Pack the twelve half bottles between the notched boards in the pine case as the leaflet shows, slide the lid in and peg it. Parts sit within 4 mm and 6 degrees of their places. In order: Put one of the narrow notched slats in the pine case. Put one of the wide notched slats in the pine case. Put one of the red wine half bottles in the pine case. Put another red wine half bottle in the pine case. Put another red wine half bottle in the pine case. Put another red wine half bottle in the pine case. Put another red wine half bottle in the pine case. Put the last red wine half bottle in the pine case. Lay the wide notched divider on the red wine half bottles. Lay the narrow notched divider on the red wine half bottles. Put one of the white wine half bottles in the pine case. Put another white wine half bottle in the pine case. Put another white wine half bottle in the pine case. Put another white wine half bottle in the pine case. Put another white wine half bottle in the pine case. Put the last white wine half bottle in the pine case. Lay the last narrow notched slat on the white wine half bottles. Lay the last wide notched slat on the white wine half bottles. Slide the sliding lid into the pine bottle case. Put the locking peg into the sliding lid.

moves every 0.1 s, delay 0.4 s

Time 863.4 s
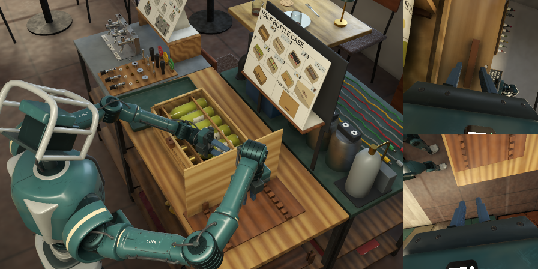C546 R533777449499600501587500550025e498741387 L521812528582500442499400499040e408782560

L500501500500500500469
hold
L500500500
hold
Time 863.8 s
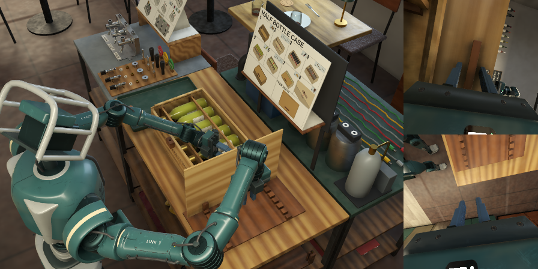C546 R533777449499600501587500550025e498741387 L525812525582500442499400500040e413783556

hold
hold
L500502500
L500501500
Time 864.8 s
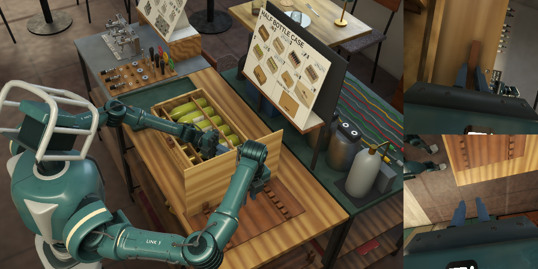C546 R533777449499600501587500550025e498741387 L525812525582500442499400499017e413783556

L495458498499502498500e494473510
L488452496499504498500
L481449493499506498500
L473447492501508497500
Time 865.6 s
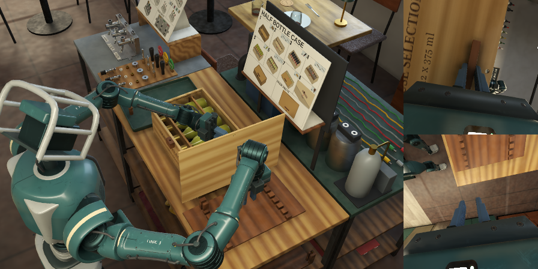C546 R533777449499600501587500550025e498741387 L521783522579499438499400500017e407764564

L449485501519515491500
L449496504521515491500
L451506506522514491500
L452514507523514491500
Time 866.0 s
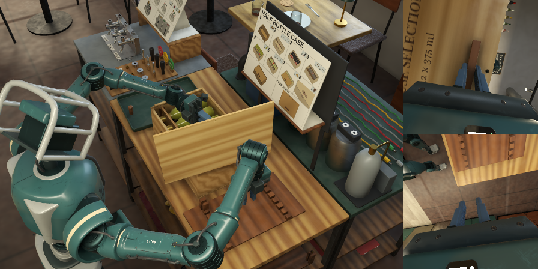C546 R533777449499600501587500550025e498741387 L501762520565504424489402485017e392744570

L453521507523514492500
L455526509523513493500e473489501
L457529511523513493500
L457531512523514493500e473498503
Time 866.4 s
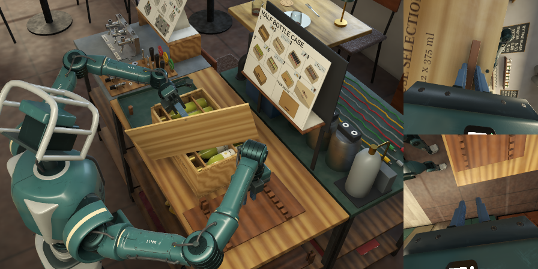C546 R533777449499600501587500550025e498741387 L482761521551520417473412462017e382737572

L456532513523514493500e472505505
L456534514524514494500e470512506
L458536515523514494500e471513505
L458538516523515494500e470516504
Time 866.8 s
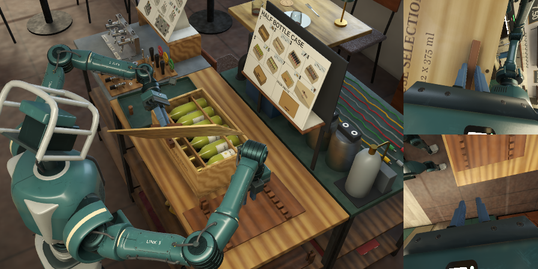C546 R533777449499600501587500550025e498742387 L462771525538544419455433442017e369733573

L458539516523515494500e469521504
L458539517522515494500e468523502
L460539516521516494500e469524501
L466539514518514495500e474524499
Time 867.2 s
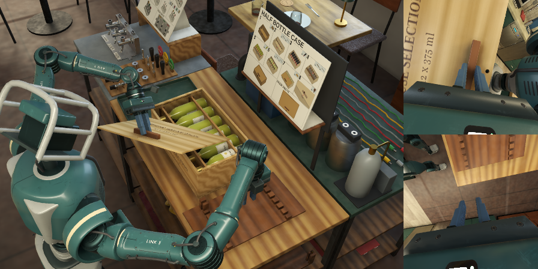C546 R533777449499600501587500550025e498741387 L441788532526570434434463435017e353738576

L475536512514511497500e481520499
L484529508509507498500e488516499
L493520504505503498500e494512500
L498510502e497508500
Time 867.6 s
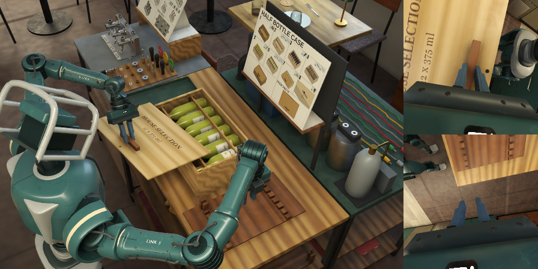C546 R533777449499600501587500550025e498741387 L426803538520586452419487443017e342746577

L499504500
L500501500
hold
hold
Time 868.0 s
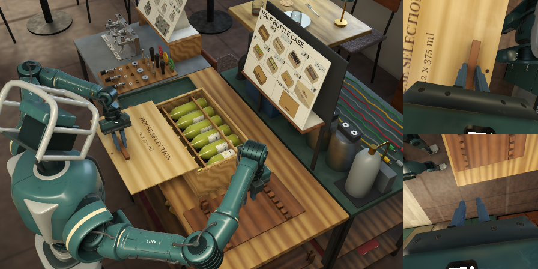C546 R533777449499600501587500550025e498741387 L418817542518591463413498451017e337754577

hold
L500500500501501498500
L501502500
L501505500501500498500
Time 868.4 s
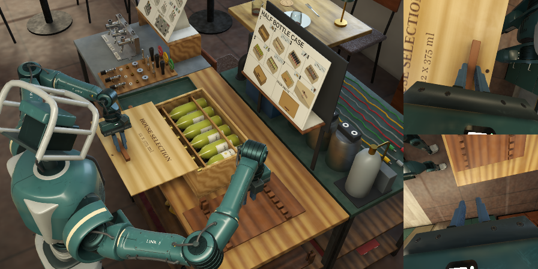C546 R533777449499600501587500550025e498741387 L418817542518591463413498451017e336754577

L501508500
L501509500501500499500
L501508500
L501505498
L501503497
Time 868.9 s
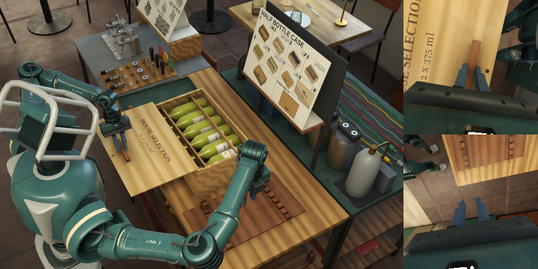C546 R533777449499600501587500550025e498741387 L418819542519591464412500452017e337755577

L501503497500500498500
L502503498
L502504500499500498500
L502505501499501498500
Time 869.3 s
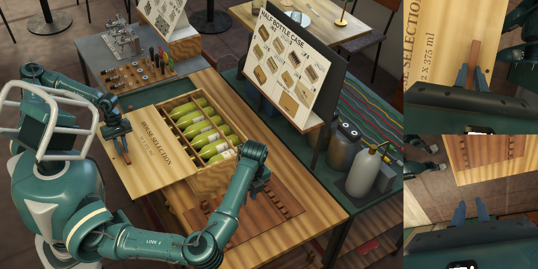C546 R533777449499600501587500550025e498741387 L419823541519591464412500452017e338755577

L504504503499501498500
L507503505
L513501508
L519501512
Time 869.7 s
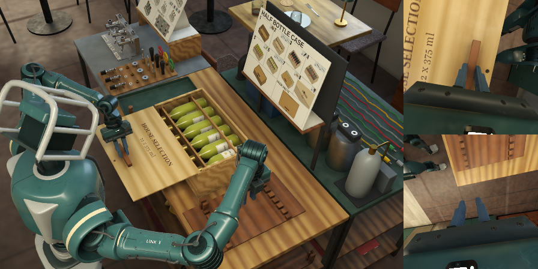C546 R533777450499600501587500550025e498741387 L419825541521590463413501451017e338756577

L528500517
L534501519e533493505
L537501520e537493504
L538501520e536497502
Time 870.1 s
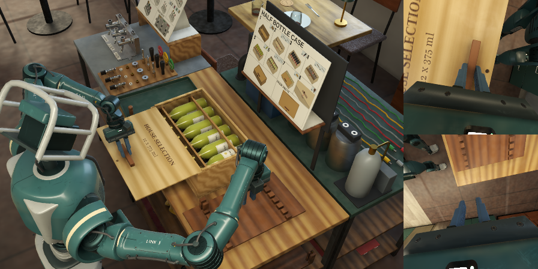C546 R533777449499600501587500550025e498741387 L422826543522590462412502452017e340756578

L539501522501500499500e538499500
L540501523e536502499
L540501523e537504497
L539501523
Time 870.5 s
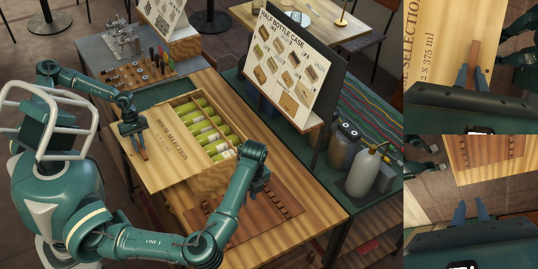C546 R533777449499600501587500550025e498741387 L436826551522590462412501452017e354754580

L537501522
L534501521
L528501517
L521501513
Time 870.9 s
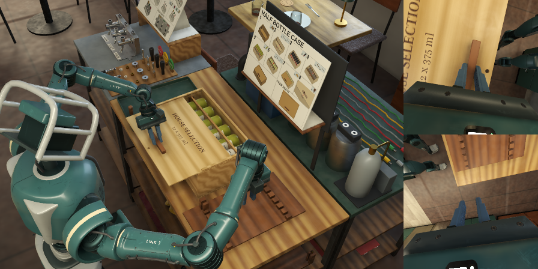C546 R533777449499600501587500550025e498741387 L453826560522590462412501452017e370754579

L515501509
L511501506
L508500505
L506500504
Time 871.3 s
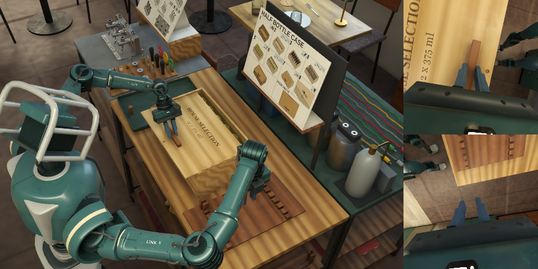C546 R533777449499600501587500550025e498742387 L467826569522590462412501452017e384758576

hold
hold
hold
L501500501500500499500
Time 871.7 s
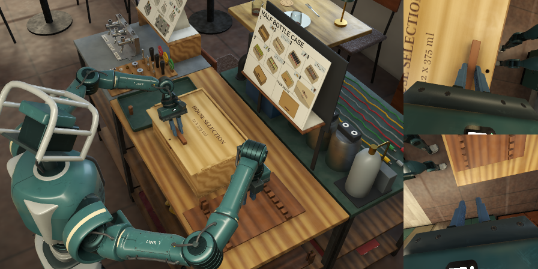C546 R533777449499600501587500550025e498742387 L472826571522590462412502452018e389759574

hold
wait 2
L500500500
hold
hold
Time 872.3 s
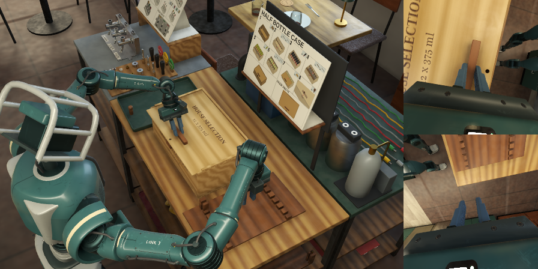C546 R533777449499600501587500550025e498742387 L472826571522590462412501452017e390759574

hold
L500500500500500499518
L501500500500500500500
hold
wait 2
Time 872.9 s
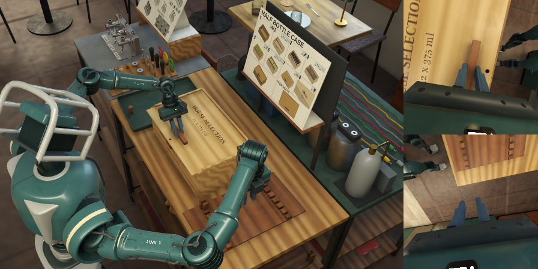C546 R533777449499600501587500550025e498742387 L472826571522590462412501452017e390759574

L499498501
L500494502
L499486506500499499500
L495478510500497499505
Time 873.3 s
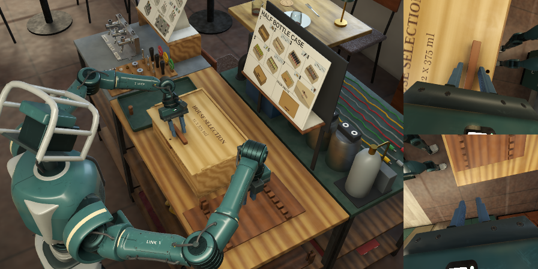C546 R533777449499600501587500550025e498742387 L473826571522590462412501452035e390759574

L487476519499491500500
L478479530498483499500
L469487540498477499500
L462495549497473498505
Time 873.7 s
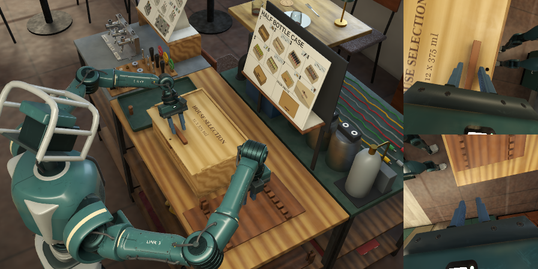C546 R533777449499600501587500550025e498742387 L472820574524590463413502450035e388757575

L458503553497471498505e454501507
L457509553498471498500e457503504
L458511552499472498497e460506501
L456514552499472498500e463507499
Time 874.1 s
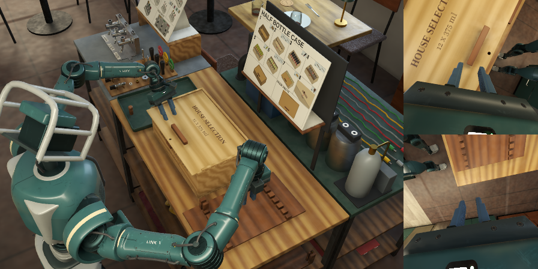C546 R533777449499600501587500550025e498742387 L461814588534588468430502429036e376754578

L456517550499472497500
L456522549500471497500
L457526547500471497500
L457530545500472497500
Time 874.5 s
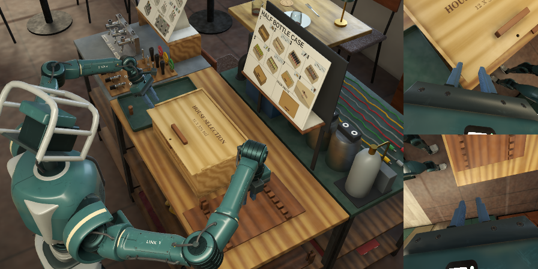C546 R533777449499600501587500550025e498742387 L442818611548586484467501406037e356756580

L459534541501473497500
L463535536502474497500
L472533527501479498500
L482529516501486498500
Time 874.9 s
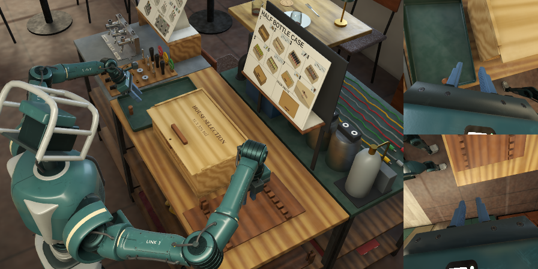C546 R533777449499600501587500550025e498742387 L422828632555584506511500401037e343761579

L492521507501493499500
L498512502
L500505500
hold
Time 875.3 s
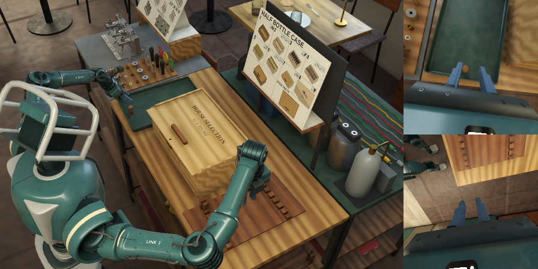C546 R533777449499600501587500550025e498742387 L408843645552581526544500410037e339766578

hold
hold
hold
L501499500
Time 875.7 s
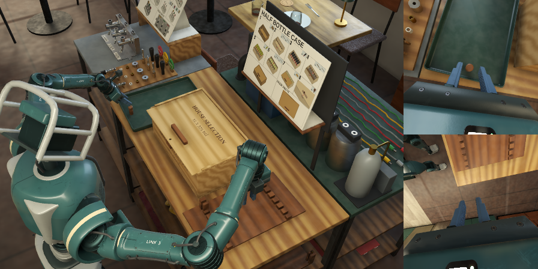C546 R533777449499600501587500550025e498742387 L407848646552581528547500412037e340768578

L501498500
L500498500e501497501
Le502495501
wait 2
L501503500
L501506501
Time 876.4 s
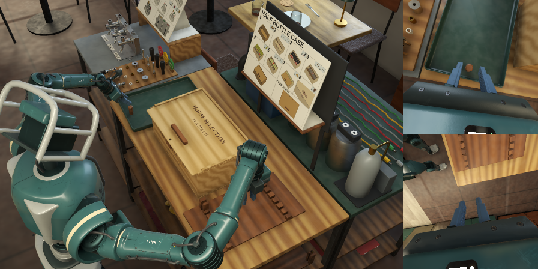C546 R533777449499600501587500550025e498742387 L407847646552581528547500412037e341767578

L502511502
L502516502
L502518502
L503518501
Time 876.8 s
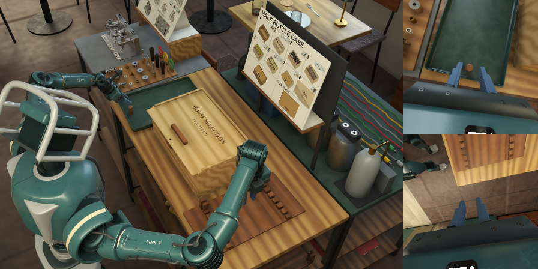C546 R533777449499600501587500550025e498742387 L407848646552581528547500412037e341767578

L503514501
L502509500
L500505500
L500502500500499500473
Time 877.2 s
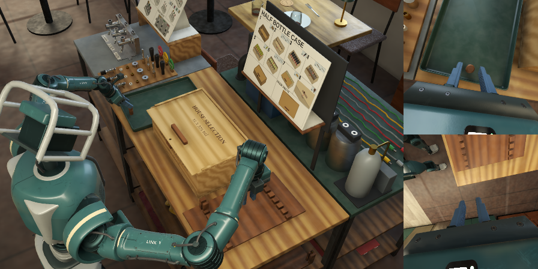C546 R533777449499600501587500550025e498742387 L408854647552581528547500412037e345771579

L500500500
hold
hold
hold
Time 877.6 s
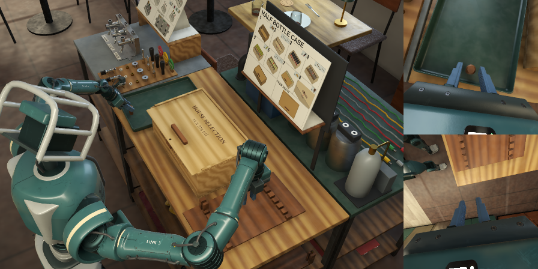C546 R533777449499600501587500550025e498742387 L409858647552581528547500412037e347774579

hold
L500499500
L500495500
L500490500
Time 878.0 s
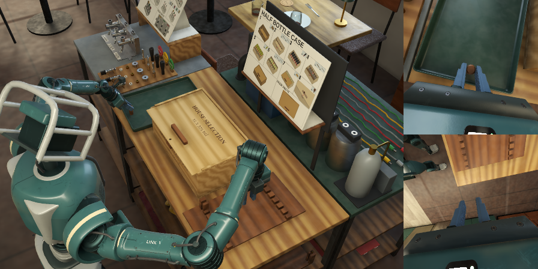C546 R533777449499600501587500550025e498742387 L409858647551581528548500412020e347774579

L501482498500501501500
L501475495498502503500
L506471488494504509500
L511469479491507515500e507480502
L518465470490510520500e516483503
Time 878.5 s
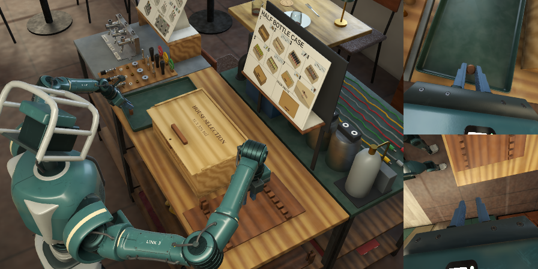C546 R533777449499600501587500550025e498742387 L409855647551581528548500412020e346772579

L522463463489512522500
L525462456490512519500
L527463451493513515500
L529465448496513509500
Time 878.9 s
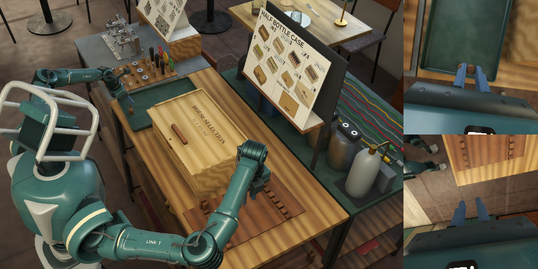C546 R533777449499600501587500550025e498742387 L412842640539590517540499409020e346764579

L530469447497513504500
L531475445499513498500
L532480443500513493500e498488498
L533482442501513489500e495491498
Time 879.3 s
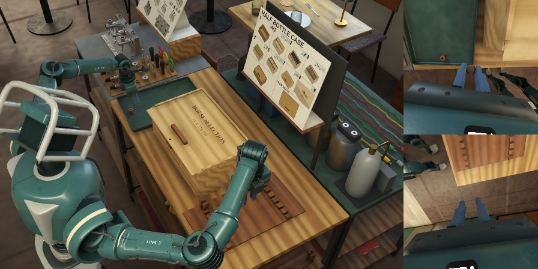C546 R533777449499600501587500550025e498742387 L423825621517599501523497403020e355756580

L534484441501513484500e493494498
L534488442501513479500e490501499
L532493446500513477500
L527501457498510480500
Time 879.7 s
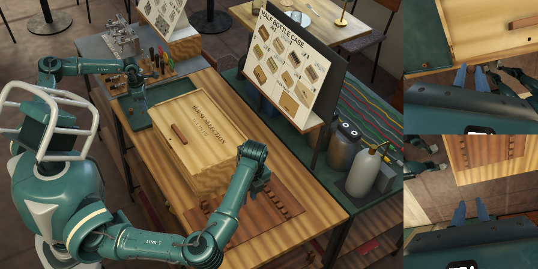C546 R533777449499600501587500550025e498742387 L437815597521598498504497400020e356749579

L522507469498507484500
L515511482498504490500
L508510492
L503506498
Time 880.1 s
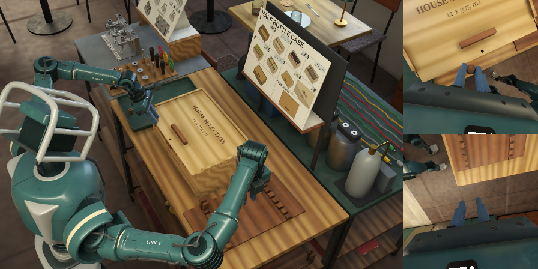C546 R533777449499600501587500550025e498742387 L450811574548588493485500401020e352749579

L501503500500500499500
hold
hold
L503500500
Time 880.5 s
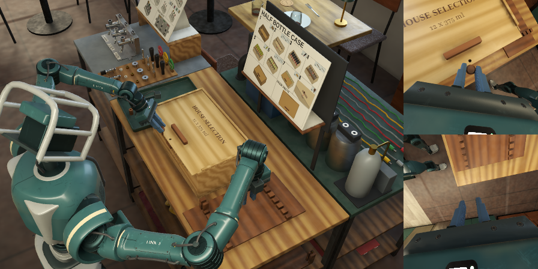C546 R533777449499600501587500550025e498742387 L456815567557581488480500402020e353753579

L506501499
L512502498
L516502497
L514503498
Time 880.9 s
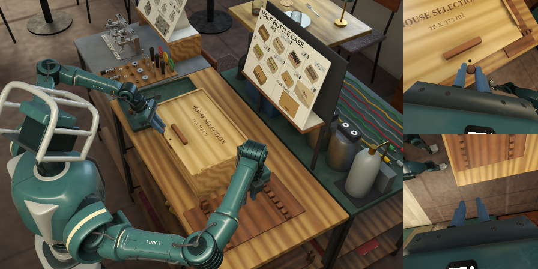C546 R533777449499600501587500550025e498742387 L456815567558581488480500402020e353753580

L510504498
L506504499
L503504500
L501503500
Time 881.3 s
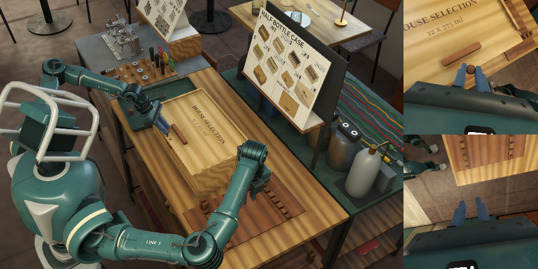C546 R533777449499600501587500550025e498742387 L462816566558581488480500402020e360753580

L501502500
L500501500
hold
hold
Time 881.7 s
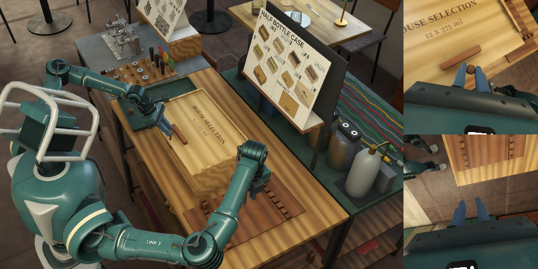C546 R533777449499600501587500550025e498742387 L464818566558581488480500402020e362753580

L500501500
L500502500
L501503500
L501505500
L500506500
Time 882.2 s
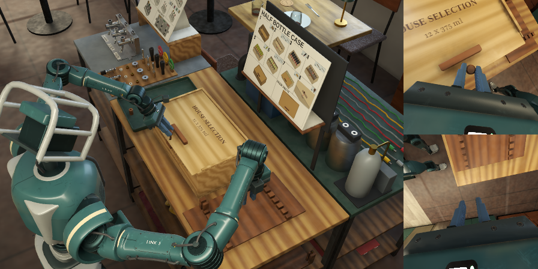C546 R533777449499600501587500550025e498742387 L464818566558581488480500402020e362753580

L500508500
L500511500e503499500
L501501501500500500500
L500501500500500502500
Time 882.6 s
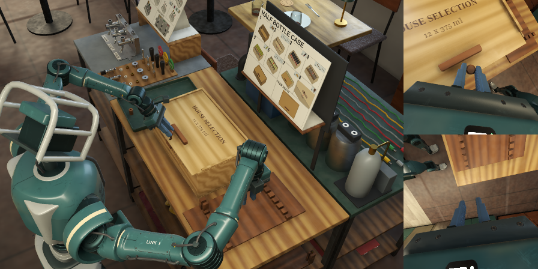C546 R533777449499600501587500550025e498742387 L464819566558580489480501402020e362754580

hold
L499501500
hold
hold
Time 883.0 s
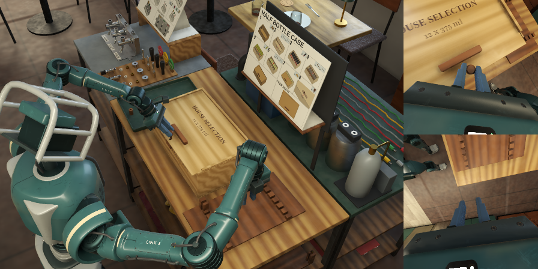C546 R533777449499600501587500550025e498742387 L464819566559580489480501402020e362753580

hold
L499501500
L499500499
L498500499
hold
L499500500
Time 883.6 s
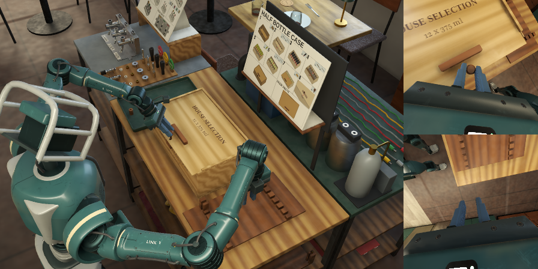C546 R533777449499600501587500550025e498742387 L464819566558581489480501402020e363753580

L499501500
L499504500
L500506500
L500506500
